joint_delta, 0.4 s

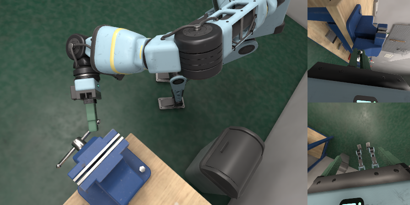R joints 134 3 -71 84 -75 111 -94, 431 37 1147, 0 0 -100, 0 -100 0, 110. L joints -48 134 45 84 54 -106 35, 533 566 946, -11 93 -34, 12 35 93, 10. Torso joints 401. Camera 514 756 1558, -22 -38 -90, -98 9 20

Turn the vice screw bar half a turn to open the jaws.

R508499505498503505502500 L505508482505513502678497 T495
